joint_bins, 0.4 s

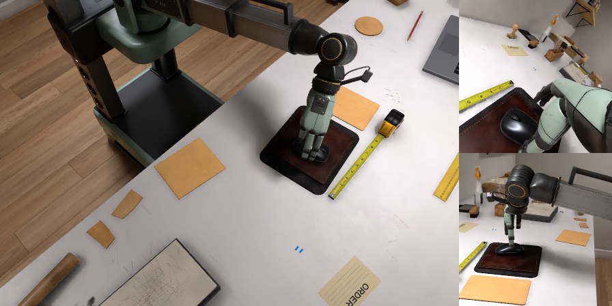R joints -4 101 140 161 -35 -88 69, 791 -55 69, 0 0 -100, 36 -93 0, 84, tips 15 -2 125, 24 96 126, 6 97 125, -10 40 66. Torso joints 430. Camera 991 -571 844, -36 38 -85, 73 69 -1

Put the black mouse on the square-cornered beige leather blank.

127 118 127 127 126 132 139 219 128 125 128 128 127 128 128 128 128 128 128 128 128
